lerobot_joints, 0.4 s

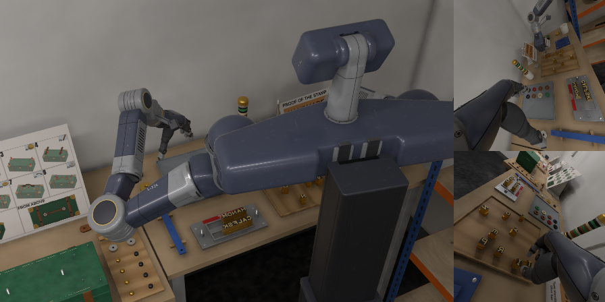R joints 32 64 -89 43 111 -70 -94, 552 -172 878, 0 0 -100, -7 100 0, 10, tips 15 29 125, 15 65 125, 6 43 74, -10 40 66, -21 40 59. L joints 86 69 -71 107 95 -83 -33, 404 301 1106, 0 0 -100, -63 78 0, 96, tips 15 12 123, 21 -106 124, 4 -106 125, -13 -107 122, -28 -104 102. Torso joints 685. Base. Camera -804 438 2147, 73 -17 -66, -23 -97 0
{"right_j1.pos": 32.0, "right_j2.pos": 64.2, "right_j3.pos": -89.5, "right_j4.pos": 42.6, "right_j5.pos": 110.9, "right_j6.pos": -69.9, "right_j7.pos": -94.1, "right_grip.pos": 11, "right_thumb_x.pos": 15.2, "right_thumb_y.pos": 29.0, "right_thumb_z.pos": 124.5, "right_index_x.pos": 15.1, "right_index_y.pos": 64.9, "right_index_z.pos": 125.4, "right_middle_x.pos": 6.3, "right_middle_y.pos": 43.3, "right_middle_z.pos": 74.1, "right_ring_x.pos": -10.0, "right_ring_y.pos": 40.1, "right_ring_z.pos": 66.0, "right_little_x.pos": -21.2, "right_little_y.pos": 39.5, "right_little_z.pos": 59.2, "left_j1.pos": 85.5, "left_j2.pos": 68.9, "left_j3.pos": -71.2, "left_j4.pos": 107.5, "left_j5.pos": 95.0, "left_j6.pos": -82.5, "left_j7.pos": -33.1, "left_grip.pos": 100, "left_thumb_x.pos": 15.0, "left_thumb_y.pos": 12.0, "left_thumb_z.pos": 123.1, "left_index_x.pos": 21.1, "left_index_y.pos": -105.7, "left_index_z.pos": 124.2, "left_middle_x.pos": 4.0, "left_middle_y.pos": -106.2, "left_middle_z.pos": 125.3, "left_ring_x.pos": -12.6, "left_ring_y.pos": -106.9, "left_ring_z.pos": 121.5, "left_little_x.pos": -28.2, "left_little_y.pos": -104.4, "left_little_z.pos": 102.2, "t1.pos": 684.6, "forward.pos": 0.0, "left.pos": 0.0, "turn_left.pos": 0.0}

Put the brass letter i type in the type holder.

{"right_j1.pos": 30.9, "right_j2.pos": 63.0, "right_j3.pos": -89.1, "right_j4.pos": 40.3, "right_j5.pos": 110.4, "right_j6.pos": -69.4, "right_j7.pos": -95.8, "right_grip.pos": 10, "right_thumb_x.pos": 15.1, "right_thumb_y.pos": 29.1, "right_thumb_z.pos": 124.5, "right_index_x.pos": 15.0, "right_index_y.pos": 65.4, "right_index_z.pos": 125.2, "right_middle_x.pos": 6.3, "right_middle_y.pos": 43.5, "right_middle_z.pos": 74.2, "right_ring_x.pos": -10.0, "right_ring_y.pos": 40.1, "right_ring_z.pos": 65.5, "right_little_x.pos": -21.8, "right_little_y.pos": 39.6, "right_little_z.pos": 58.7, "left_j1.pos": 85.5, "left_j2.pos": 68.9, "left_j3.pos": -71.2, "left_j4.pos": 107.5, "left_j5.pos": 95.0, "left_j6.pos": -82.5, "left_j7.pos": -33.1, "left_grip.pos": 100, "left_thumb_x.pos": 15.0, "left_thumb_y.pos": 12.0, "left_thumb_z.pos": 123.1, "left_index_x.pos": 21.1, "left_index_y.pos": -105.7, "left_index_z.pos": 124.2, "left_middle_x.pos": 4.0, "left_middle_y.pos": -106.2, "left_middle_z.pos": 125.3, "left_ring_x.pos": -12.6, "left_ring_y.pos": -106.9, "left_ring_z.pos": 121.5, "left_little_x.pos": -28.2, "left_little_y.pos": -104.4, "left_little_z.pos": 102.2, "t1.pos": 684.6, "forward.pos": 0.0, "left.pos": 0.1, "turn_left.pos": 0.0}
